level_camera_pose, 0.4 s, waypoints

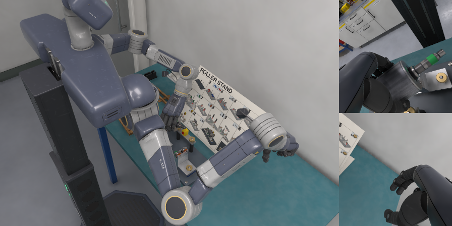R 321 763 565, 0 100 0, 80 0 61, 37, tips 15 21 124, 24 73 125, 6 73 125, -10 40 66, -22 39 60. L 2 965 895, 0 100 1, 57 0 82, 58, tips 18 -14 125, 21 -88 127, 4 -87 126, -13 -87 121, -27 -87 109. Base. Camera 1130, 0 71 70, 100 0 0
R580691391500600500580500561037t500500500i500500500m500500500r500500500l500500500 L500741474500600501557500582058t500500500i500500500m500500500r500500500l500500500 B500500500

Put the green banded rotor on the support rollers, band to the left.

Rm501499500 L503742458500600501582500558043t501456485i500517500m501517497r501506500l500501500
